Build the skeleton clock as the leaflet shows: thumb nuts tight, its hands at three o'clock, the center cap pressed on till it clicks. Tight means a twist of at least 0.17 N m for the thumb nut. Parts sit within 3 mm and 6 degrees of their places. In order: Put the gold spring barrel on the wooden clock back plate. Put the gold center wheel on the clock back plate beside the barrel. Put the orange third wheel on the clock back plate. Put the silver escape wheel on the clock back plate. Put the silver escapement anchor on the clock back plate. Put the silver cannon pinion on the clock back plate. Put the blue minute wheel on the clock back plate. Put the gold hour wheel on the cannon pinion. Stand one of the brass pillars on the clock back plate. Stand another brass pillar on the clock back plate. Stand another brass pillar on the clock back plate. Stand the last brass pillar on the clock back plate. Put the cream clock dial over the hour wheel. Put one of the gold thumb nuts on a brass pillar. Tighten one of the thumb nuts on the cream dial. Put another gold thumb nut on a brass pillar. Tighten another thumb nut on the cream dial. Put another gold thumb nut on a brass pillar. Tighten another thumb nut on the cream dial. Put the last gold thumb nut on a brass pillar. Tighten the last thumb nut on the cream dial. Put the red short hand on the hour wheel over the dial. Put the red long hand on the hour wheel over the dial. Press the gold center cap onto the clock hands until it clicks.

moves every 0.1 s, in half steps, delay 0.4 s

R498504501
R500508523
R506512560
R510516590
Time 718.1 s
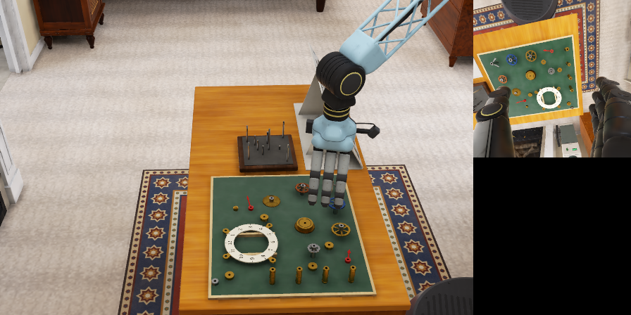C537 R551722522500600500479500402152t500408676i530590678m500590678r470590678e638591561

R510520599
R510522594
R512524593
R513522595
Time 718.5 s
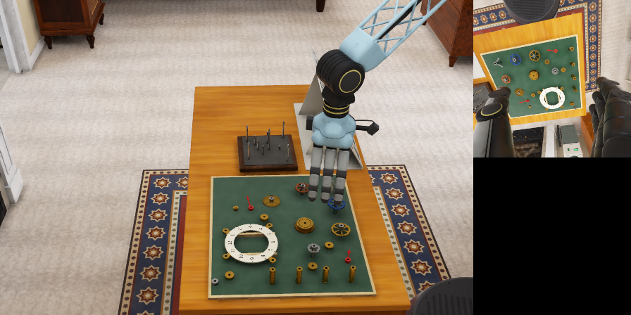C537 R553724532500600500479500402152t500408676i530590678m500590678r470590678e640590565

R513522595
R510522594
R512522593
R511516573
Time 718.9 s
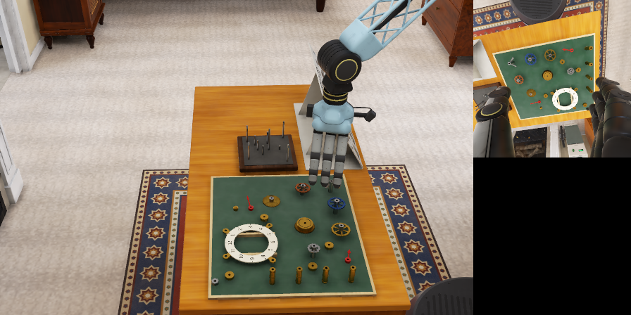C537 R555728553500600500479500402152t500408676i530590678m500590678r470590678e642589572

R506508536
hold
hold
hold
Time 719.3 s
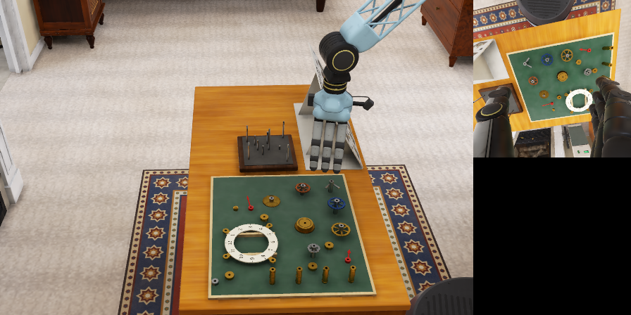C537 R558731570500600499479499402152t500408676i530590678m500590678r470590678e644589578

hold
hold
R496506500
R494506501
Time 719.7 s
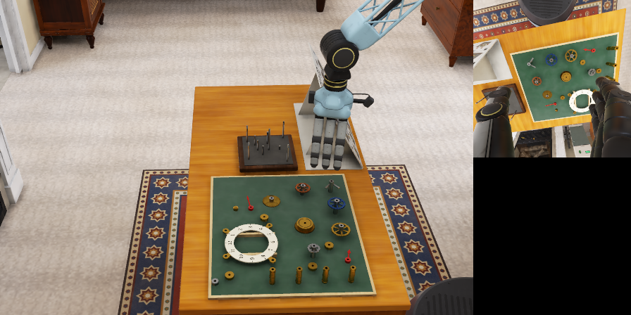C537 R558731570500600500479500402152t500408676i530590678m500590678r470590678e644589578

hold
hold
hold
R519502535500498504500
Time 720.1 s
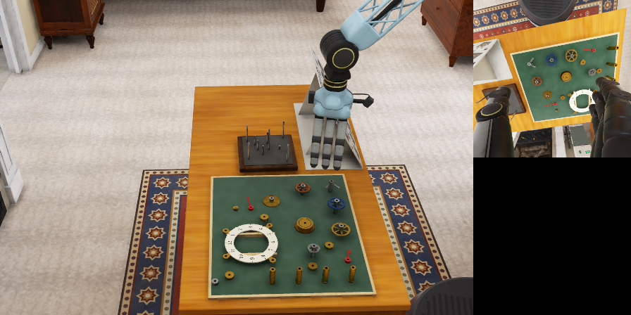C537 R558731570500600500479500402152t500408676i530590678m500590678r470590678e644589579

R541502569502496511500
R557500592502496515500
R557498592502496515500
R553498592504496514500
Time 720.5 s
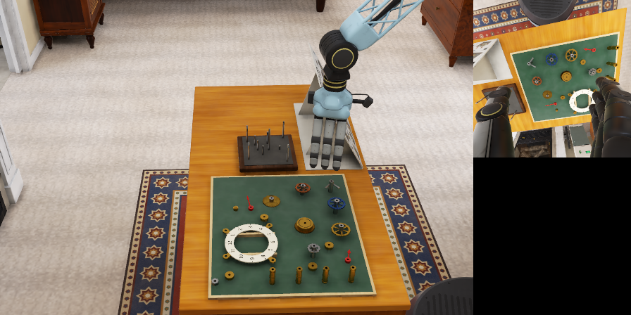C537 R558731571499600500480500402152t500408676i530590678m500590678r470590678e645589579

R555498595504496514500
R558498593504496514500
R557498592504496514500
R555498588504496514500
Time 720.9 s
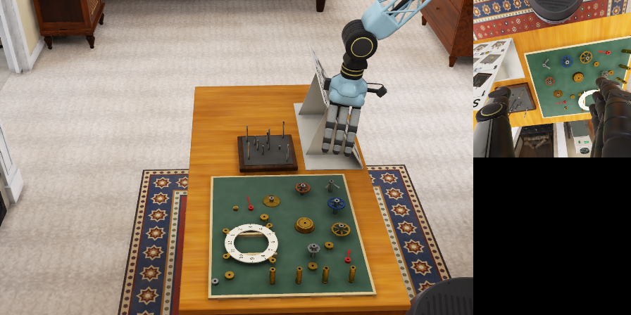C537 R569731589489599501483499402152t500408676i530590678m500590678r470590678e658583582

R553498585503496512500e559482486
R536500556502496508500e539486479
R513502522502498503500
hold
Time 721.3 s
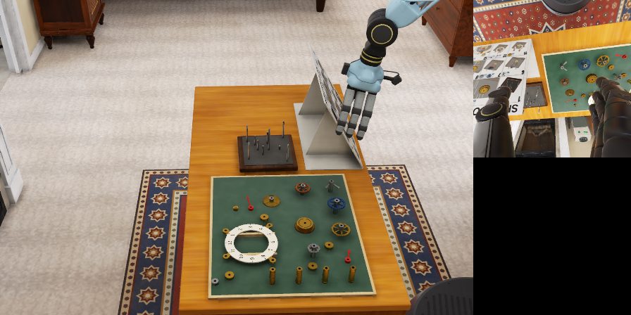C537 R582729610478597503486500401152t500408676i530590678m500590678r470590678e671580584

hold
hold
R501520518500500504500
R507538535500498512500
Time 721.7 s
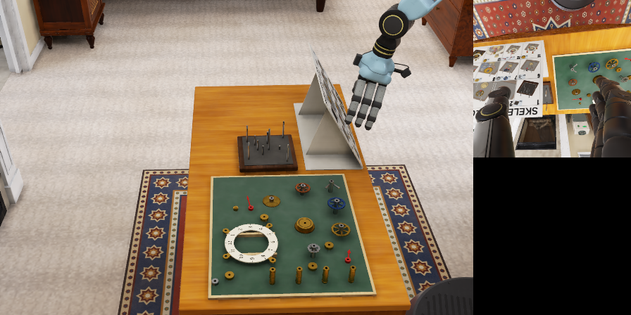C537 R586729615475597503488500401152t500408676i530590678m500590678r470590678e674579583

R514550547501498513500
R511544542501496513500
R509538534502496511500
R508534533502498511500
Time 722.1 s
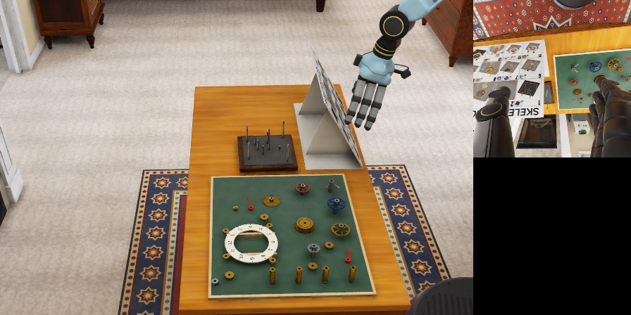C537 R587733620470595503488500401152t500408676i530590678m500590678r470590678e673580586

R508534533500498512500
R508536533500498512500
R509536534500498512500
R507536535502498511500
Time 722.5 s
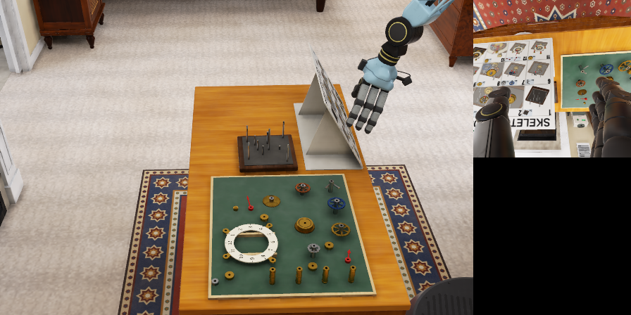C537 R589740627463593503490500400152t500408676i530590678m500590678r470590678e674583598

R508536537500498512500
R509542541501498513500
R511548549500496516500
R513552553501496518500
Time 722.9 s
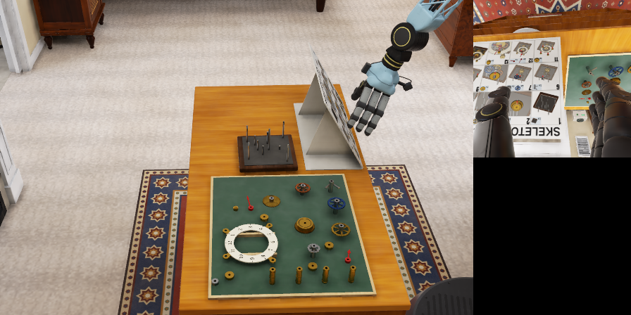C537 R591747634456590503492500400152t500408676i530590678m500590678r470590678e679588613

R516556558502496520500e591580613
R519558559502496520500e591586604
R517562560501496521500e596596601
R519566563501496521500e599602595
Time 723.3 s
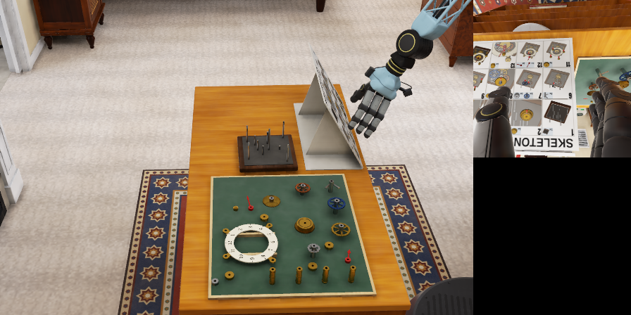C537 R593756643447585502494499400152t500408676i530590678m500590678r470590678e689599635

R515550545502498515500e577576561
Re549536527
R498506501e523504503
R497504499500500500500e514496496
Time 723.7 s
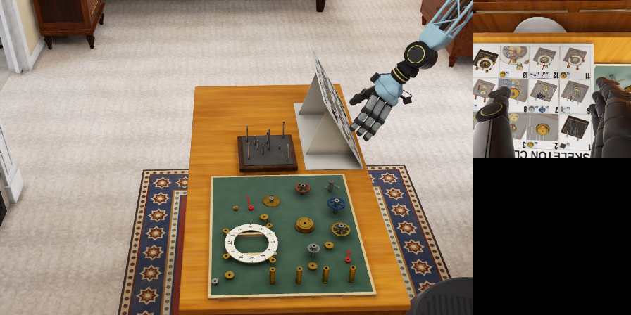C537 R596766654438578501497499400152t500408676i530590678m500590678r470590678e704618655

R498506501
hold
hold
R497502537
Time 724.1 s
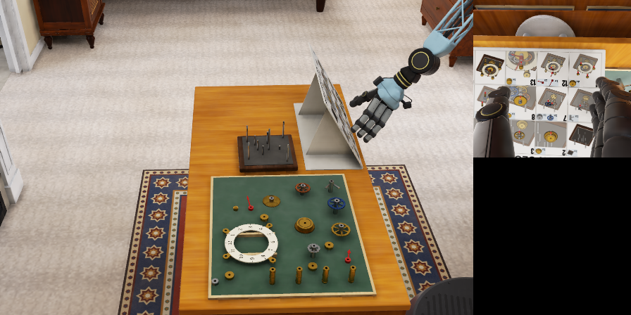C537 R597768656435576502498500400152t500408676i530590678m500590678r470590678e708623659

R493502577499498503500
R492502603500498504500
R492504603500498504500
R492504598500498504500
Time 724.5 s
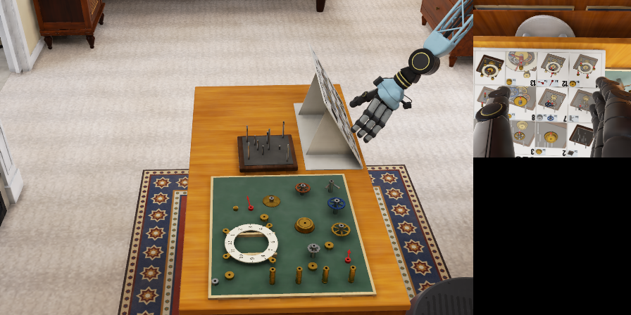C537 R597768658435576501498500400152t500408676i530590678m500590678r470590678e708623659

R490504597500498504500
R493504600500498504500
R490504599500498504500
R490504599500498504500e550574521
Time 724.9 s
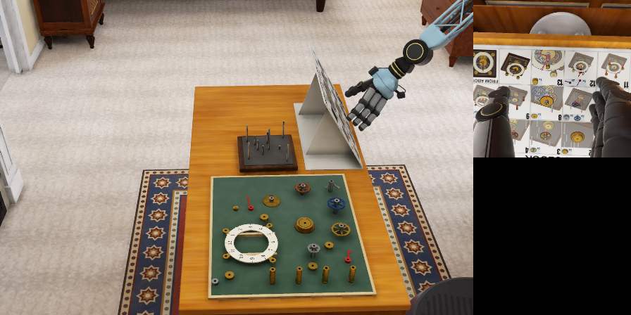C537 R595768678433574500500500400152t500408676i530590678m500590678r470590678e720636666

R493502593500498504500e541566517
R494502560e528540509
R496504524e521514499
R496502500e513498495
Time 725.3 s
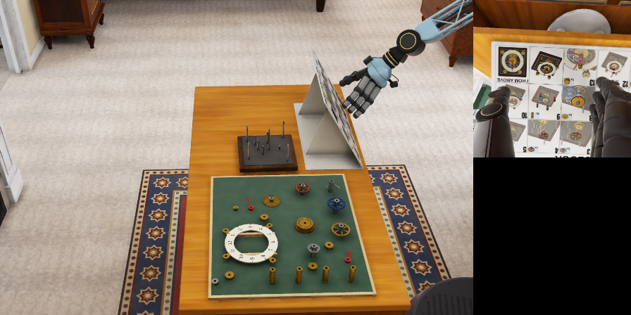C537 R594768700431572498502499400152t500408676i530590678m500590678r470590678e729651672

Re515494493
hold
hold
R479474492
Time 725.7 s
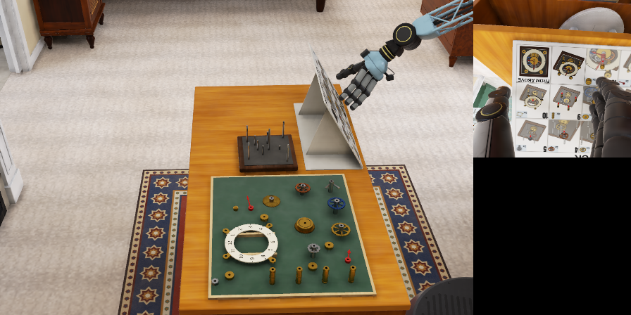C537 R593768706430571498503500400152t500408676i530590678m500590678r470590678e731657674

R460444487
R448426483
R452430482500500500500
R451428485e481440476
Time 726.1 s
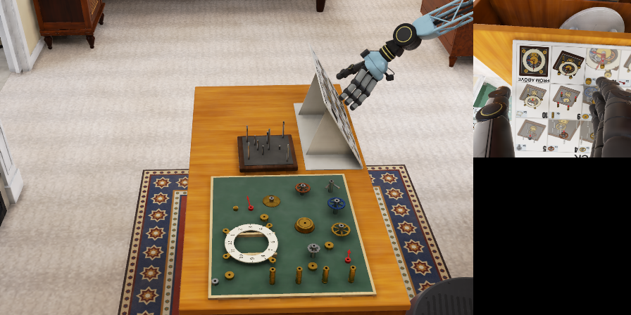C537 R593767705430571498502500400152t500408676i530590678m500590678r470590678e731656674

R453430488
R467454492
R486484497
hold
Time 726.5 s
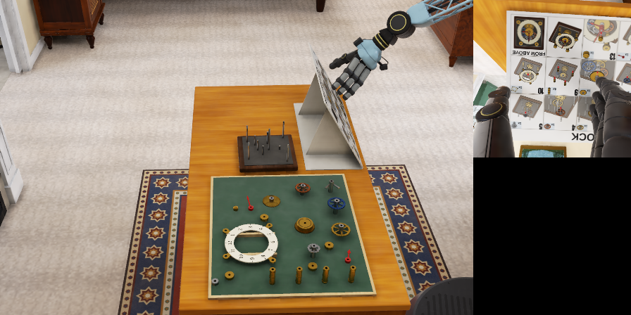C537 R583752702430571498502500400152t500408676i530590678m500590678r470590678e724644670

hold
hold
R497504464
R498506427
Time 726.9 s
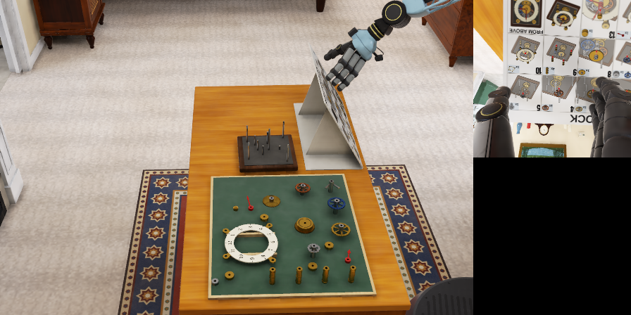C537 R579745701430571498502500400152t500408676i530590678m500590678r470590678e721640668

R498508403
R502510406
R502512410
R500508407
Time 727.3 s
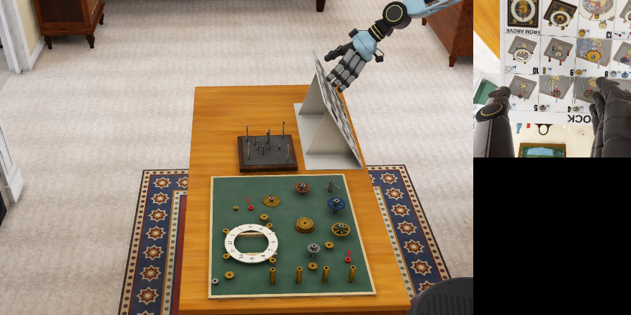C537 R579745691430571498502500400152t500408676i530590678m500590678r470590678e720636667

R498506403
R499506405
R499506405
R501506408
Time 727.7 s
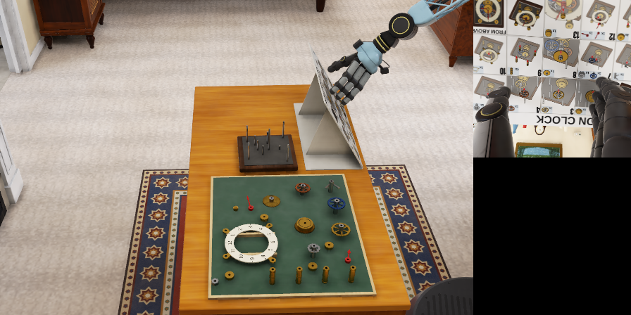C537 R580747675429571499502500400152t500408676i530590678m500590678r470590678e716626661

R501506439
hold
hold
hold
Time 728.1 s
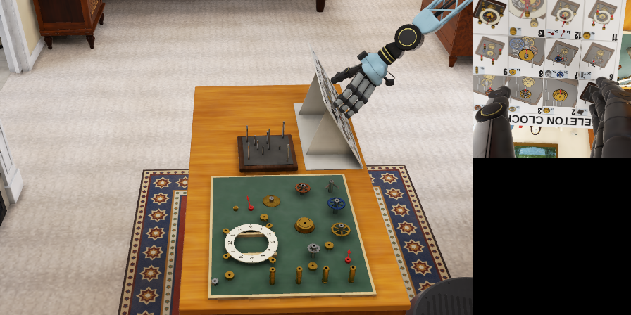C537 R581747656430571499502500400152t500408676i530590678m500590678r470590678e708616654

hold
R488478488499500491500
R479452477500500481500
R470430466501500474500
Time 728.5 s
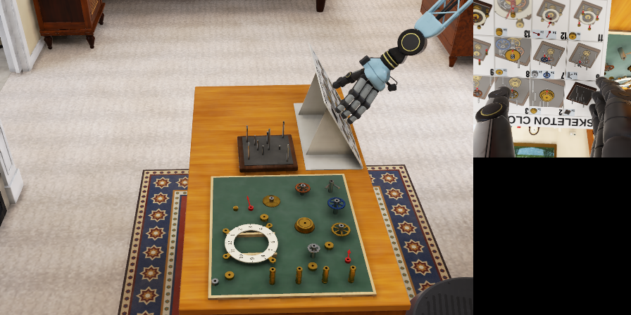C537 R581747653430571498502500400152t500408676i530590678m500590678r470590678e707615653

R468428463500500472500
R470426469500500472500e458418388
R467426468501500471500e459428389
R455440476501500471500e454454420
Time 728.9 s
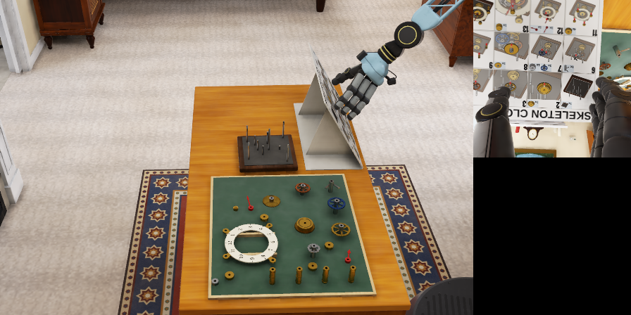C537 R578737648439579499502500400152t500408676i530590678m500590678r470590678e700604642

R441466491501500474500e449486465
R431486509499500475500e444510503
R426490512500500472500e442522521
R424484509501500471500e435526520
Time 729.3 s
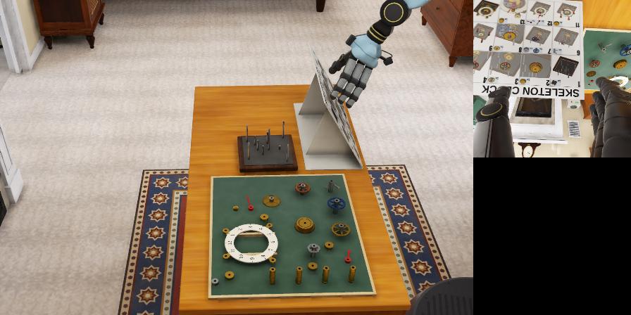C537 R573725643453588499502500400152t500408676i530590678m500590678r470590678e690591623

R422486507501500471500e427526514
R420492511501500474500
R416508516501500474500
R412524520501500474500
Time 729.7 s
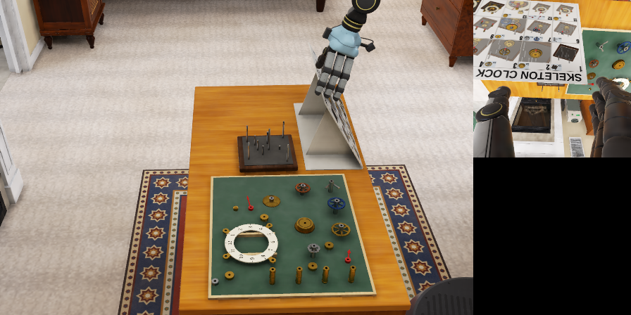C537 R560721644469595499502500400152t500408676i530590678m500590678r470590678e675596626

R405536524501500474500
R403538528502500473500
R428530520502500480500
R461518509
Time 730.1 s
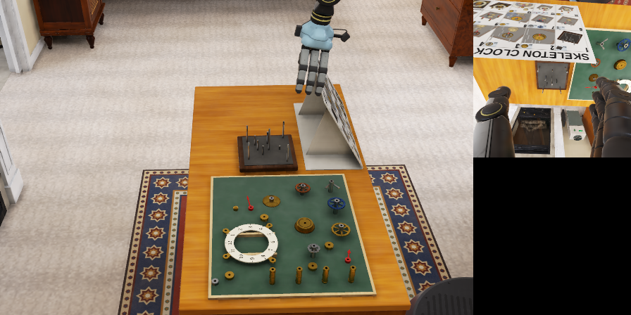C537 R544721647487599499502499400152t500408676i530590678m500590678r470590678e655607631

hold
hold
hold
hold
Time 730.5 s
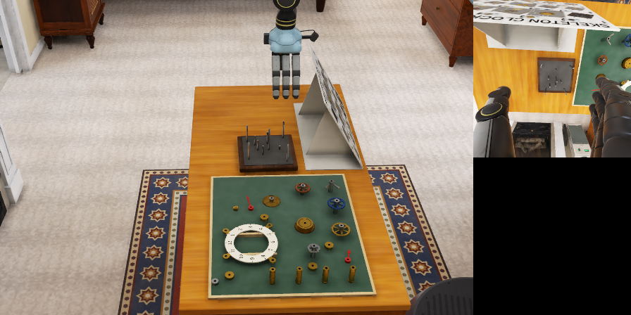C537 R530727651502600499502499400152t500408676i530590678m500590678r470590678e636621633

hold
hold
R497502502
hold
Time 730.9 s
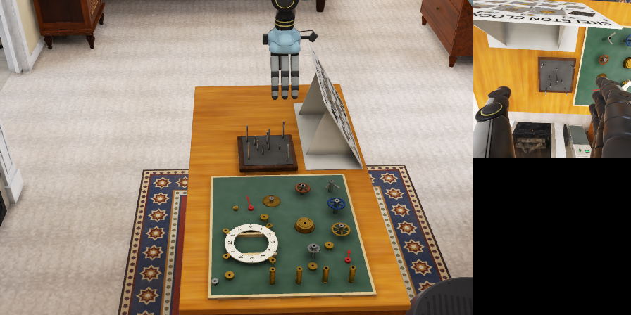C537 R530727650501600500502500400152t500408676i530590678m500590678r470590678e636621633

hold
hold
R479538496
R460570491
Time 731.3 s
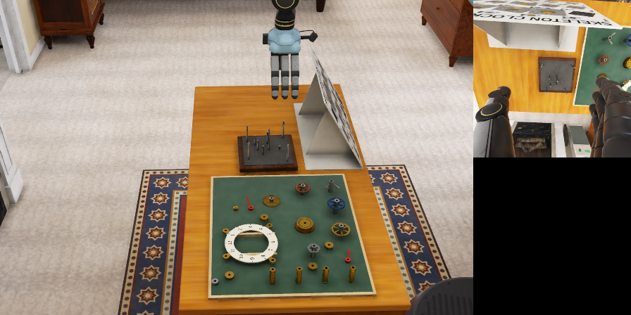C537 R531726651501600500502500400152t500408676i530590678m500590678r470590678e636621633

R446594488
R444590489
R449588489
R449588489e463548504
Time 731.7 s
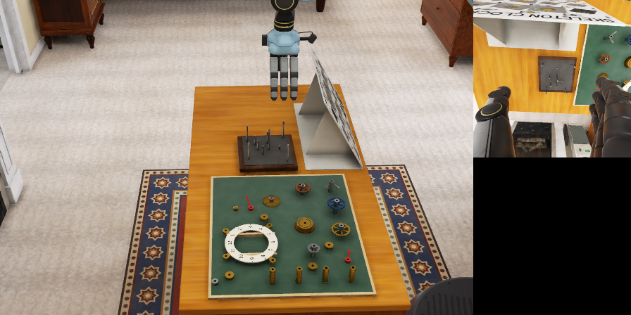C537 R526735649501600499502499400152t500408676i530590678m500590678r470590678e632625633

R451590488e464550503
R455582487e468544498
R470554492e485522498
Re503496501
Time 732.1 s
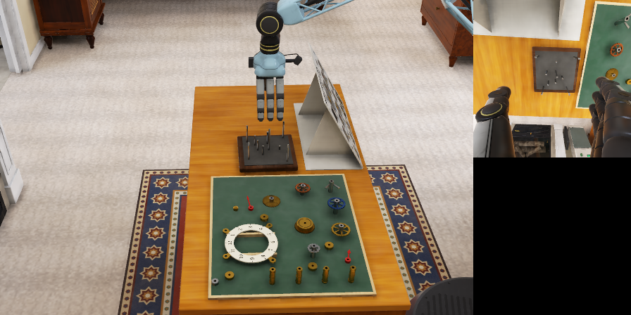C537 R516752647501600499502499400152t500408676i530590678m500590678r470590678e621638634

hold
hold
hold
hold
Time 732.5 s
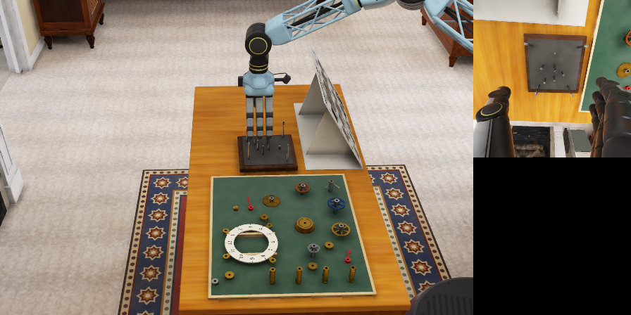C537 R511761645501600499502499400152t500408676i530590678m500590678r470590678e614647633

R501504495500516500500
R504504488500530500500
R504504484500538500500
R504502484500538500500
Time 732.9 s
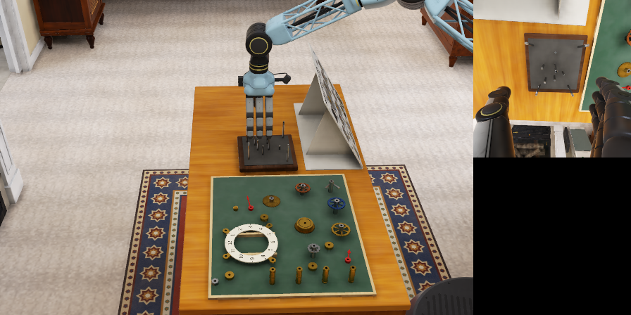C537 R512760646501600500502500400152t500408676i530590678m500590678r470590678e615646633

R504504484500538500500
R503502482500538500500
R503500482500538500500
R506502483499538498500
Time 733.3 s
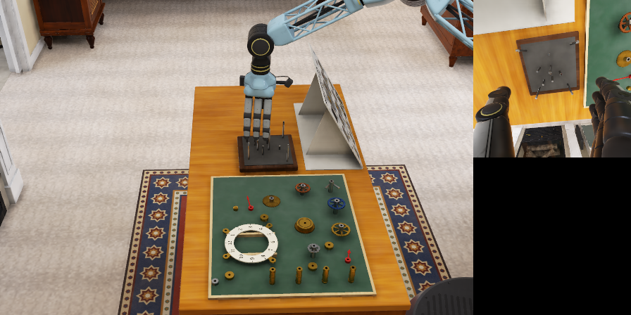C537 R513761642500600500476500403152t500408676i530590678m500590678r470590678e615643631

R503504482499536498500
R503504482500536500500
R505504481500538500500
R506504483502538499500
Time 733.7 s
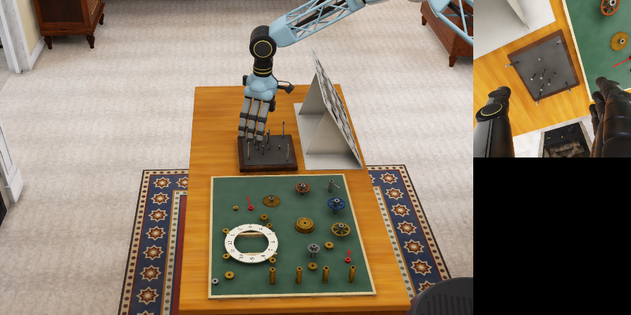C537 R515760639500600499451500413152t500408676i530590678m500590678r470590678e614639627

R501504483500538500500e509472483
R504504484500536500500e511474487
R505504485499536498500
R504502484499538498500
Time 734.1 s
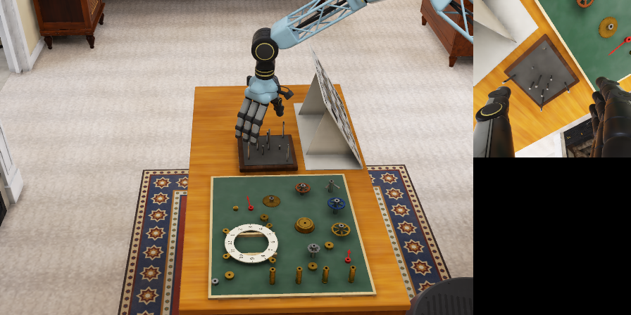C537 R516760636500600500432500426152t500408676i530590678m500590678r470590678e614635623

R503504482500538500500
R504504484500538500500
R504502484500536500500
R504504484500534500500
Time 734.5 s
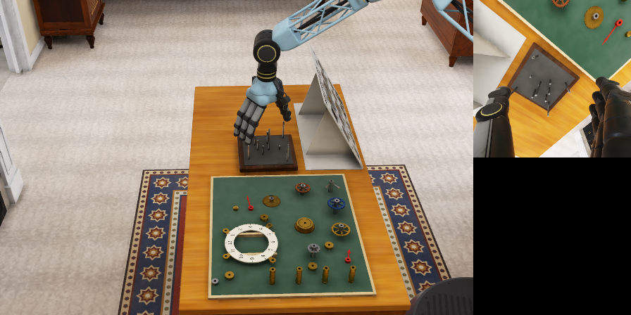C537 R518760632500600499415500447152t500408676i530590678m500590678r470590678e613633619

R502504487500522500500
hold
hold
R497504502
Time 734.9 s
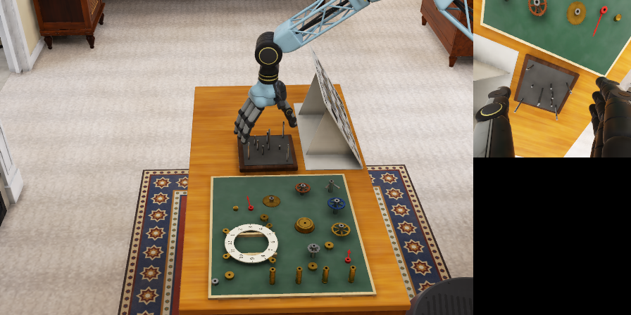C537 R519760629500600500405500470152t500408676i530590678m500590678r470590678e613630615

hold
R505504481
R521506445
R535508414
R539508402
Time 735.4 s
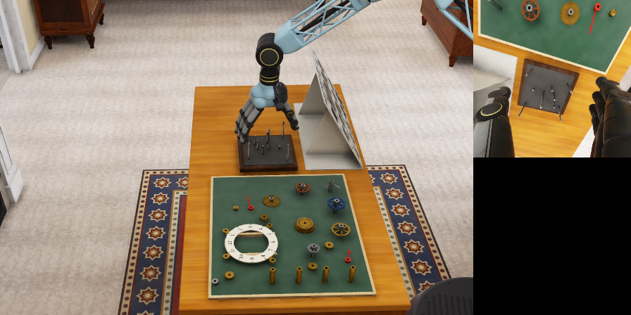C537 R519760628500600500403500474152t500408676i530590678m500590678r470590678e613630614

R536510404
R534512405
R534512405
R534512405
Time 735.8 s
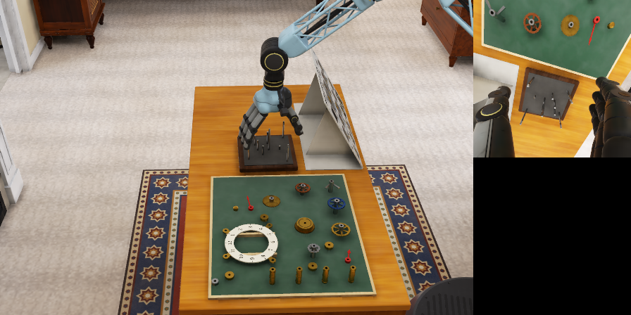C537 R525761614500600500404500474152t500408676i530590678m500590678r470590678e614623608

R534512405e514464457
R537512406499500498500e514466457
R537514406e512468453
R536514404e510470447
